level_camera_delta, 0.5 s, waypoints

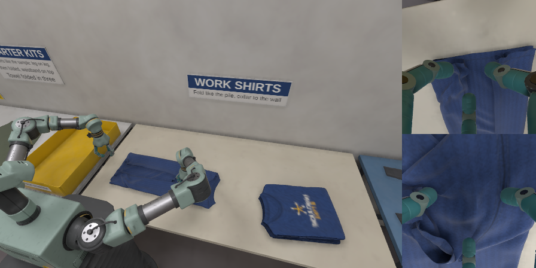R -115 1002 700, 0 100 0, -74 0 -67, 81, tips 0 -49 147, 42 24 147, -42 24 147. L -613 895 868, 0 100 0, -10 0 100, 41, tips 0 29 146, 25 -14 146, -25 -14 147. Base. Camera 1045, -3 66 75, 100 4 0

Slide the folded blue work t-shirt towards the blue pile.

R461497671517501504501t500500500i501500500m500500500 L499500500500500500499t500500500i500500500m500500500 B500500500
